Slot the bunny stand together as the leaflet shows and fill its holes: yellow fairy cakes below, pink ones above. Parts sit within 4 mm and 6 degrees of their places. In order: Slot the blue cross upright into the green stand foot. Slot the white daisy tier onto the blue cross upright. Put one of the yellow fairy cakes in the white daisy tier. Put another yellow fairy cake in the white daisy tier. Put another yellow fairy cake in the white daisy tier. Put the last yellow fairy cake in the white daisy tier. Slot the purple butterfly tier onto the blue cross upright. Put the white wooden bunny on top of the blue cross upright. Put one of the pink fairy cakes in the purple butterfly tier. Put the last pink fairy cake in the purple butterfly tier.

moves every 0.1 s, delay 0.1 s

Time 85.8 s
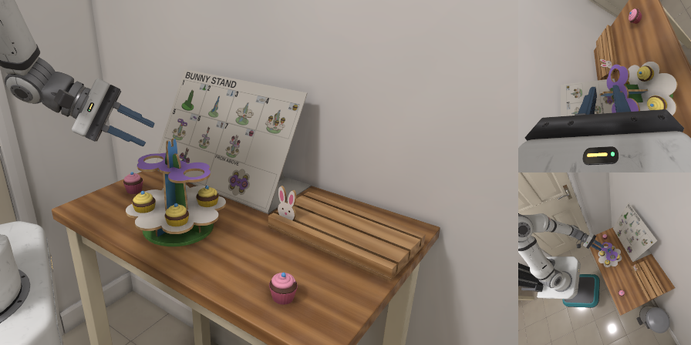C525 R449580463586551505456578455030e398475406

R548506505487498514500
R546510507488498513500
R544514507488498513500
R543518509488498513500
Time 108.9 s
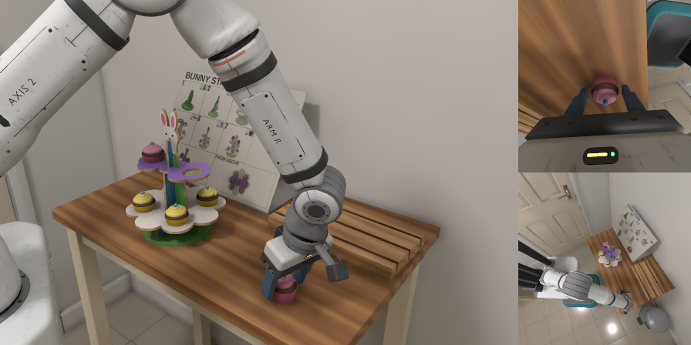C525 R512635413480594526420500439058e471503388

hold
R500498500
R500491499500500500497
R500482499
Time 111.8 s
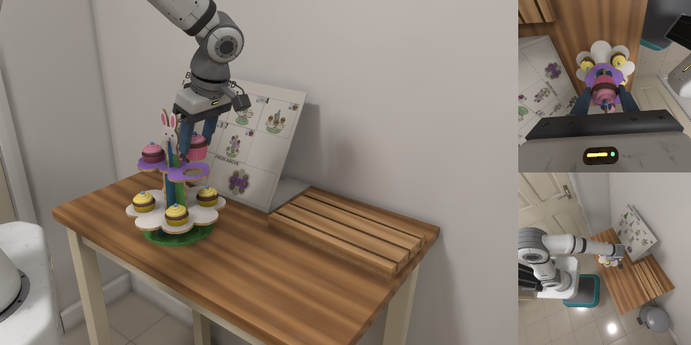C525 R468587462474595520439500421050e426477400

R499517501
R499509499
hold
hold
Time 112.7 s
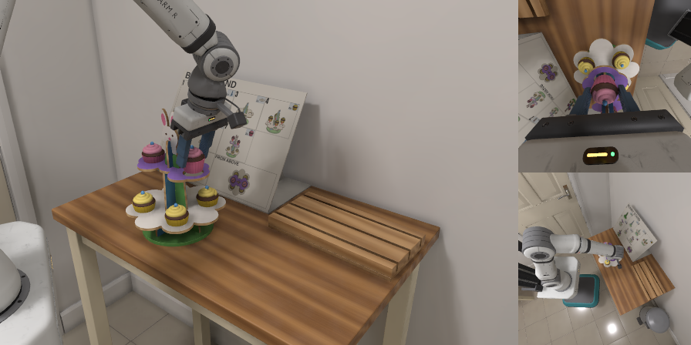C525 R467596464474594521439501421050e430479404

R499507500
R499506500
R500506500
R499506500
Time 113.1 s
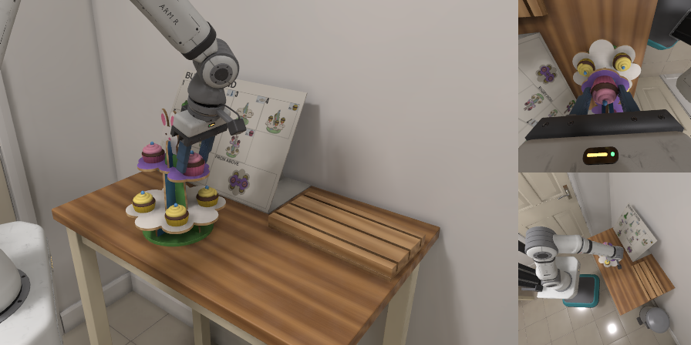C525 R467598464474594522439501421050e431480405

hold
hold
hold
R500501500500500500522
hold
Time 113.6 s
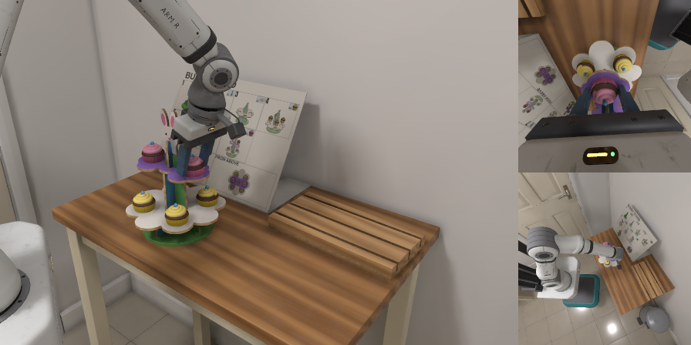C525 R467600464474594521439501421050e431481405

hold
R500500501
hold
hold
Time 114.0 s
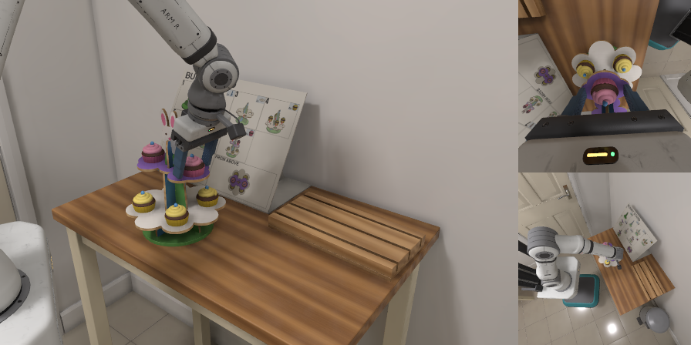C525 R467600464474594521439501421072e432481406

hold
hold
R500486499
R501471499
R503459497
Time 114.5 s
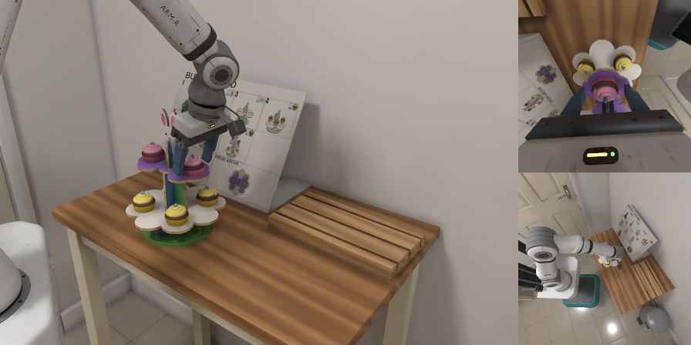C525 R467597464474594521439501421072e431480405

R508458494
R522466486
R533477478
R532487477
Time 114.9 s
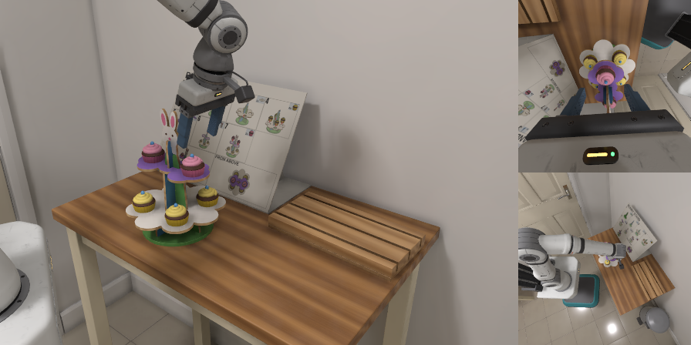C525 R473582460474594522439501421072e426477398

R523493481
R511496490
R504499496
hold
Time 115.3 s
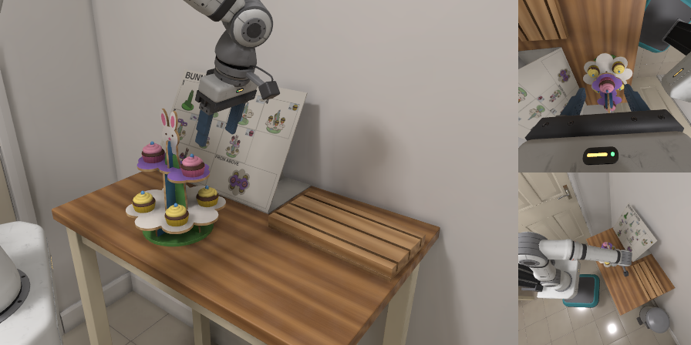C525 R481579454474594522439501421072e429477396

R500500500
hold
hold
hold
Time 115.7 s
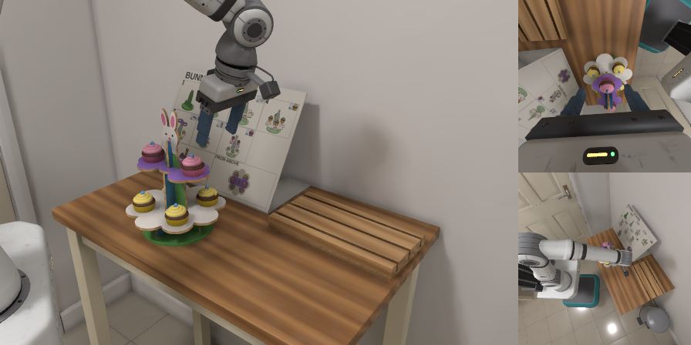C525 R481579454474594521439501421072e429477396

hold
hold
hold
hold
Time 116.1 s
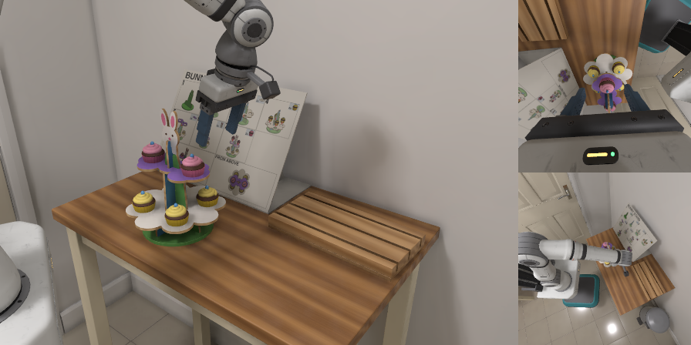C525 R481579454474594521439501421072e429477396

done
